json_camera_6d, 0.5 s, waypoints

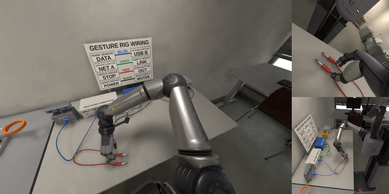R -150 261 459, 5 73 69, -2 69 -73, 28, tips 13 19 105, 20 60 105, 5 59 106, -8 34 56. Base. Camera 558, 0 -72 -69
{"arm": {"position": [-0.150, 0.261, 0.459], "rotation": [0.999, -0.026, -0.048, -0.017, 0.687, -0.726], "gripper": 0.028, "thumb": [0.013, 0.019, 0.105], "index": [0.020, 0.060, 0.105], "middle": [0.005, 0.059, 0.106], "ring": [-0.008, 0.034, 0.056]}, "base": [0.000, 0.000, 0.000]}

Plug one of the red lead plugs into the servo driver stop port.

{"arm": {"position": [-0.136, 0.289, 0.485], "rotation": [0.998, -0.058, -0.012, 0.031, 0.687, -0.726], "gripper": 0.028, "thumb": [0.013, 0.019, 0.104], "index": [0.020, 0.060, 0.105], "middle": [0.005, 0.059, 0.106], "ring": [-0.008, 0.034, 0.056]}, "base": [0.000, 0.000, 0.000]}
